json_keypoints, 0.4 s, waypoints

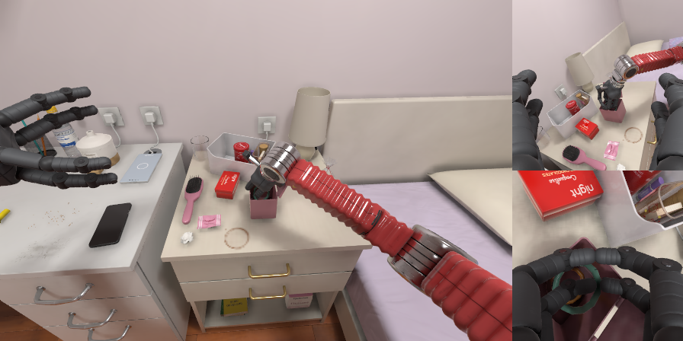R 715 -56 774, 65 14 -75, 64 -64 43, 0, tips 18 -8 130, 18 5 130, -18 9 131, -18 -9 131. L 471 219 1078, 50 -86 -7, -81 -44 -39, 126, tips 18 74 147, 18 -74 147, -18 -74 147, -18 74 147. Camera 161 -6 1225, 81 -6 -59, -7 -100 0
{"right": {"points": [637.2, -73.2, 863.6, 708.6, -49.9, 769.4, 721.3, -62.6, 778.0], "thumb": [18.4, -8.4, 130.1], "index": [18.4, 4.6, 130.0], "middle": [-18.4, 9.4, 131.4], "ring": [-18.4, -9.3, 131.1]}, "left": {"points": [411.1, 322.3, 1086.8, 411.5, 186.7, 1050.1, 530.2, 250.4, 1106.5], "thumb": [18.4, 74.0, 146.6], "index": [18.4, -74.1, 146.5], "middle": [-18.4, -74.1, 146.5], "ring": [-18.4, 74.1, 146.5]}}

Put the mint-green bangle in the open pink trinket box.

{"right": {"points": [637.0, -73.3, 861.8, 703.6, -45.2, 764.5, 725.9, -67.4, 779.6], "thumb": [18.4, -15.7, 130.1], "index": [18.4, 14.9, 129.9], "middle": [-18.4, 14.4, 130.4], "ring": [-18.4, -14.3, 130.1]}, "left": {"points": [410.9, 322.2, 1086.9, 411.2, 186.5, 1050.3, 529.9, 250.3, 1106.7]}}
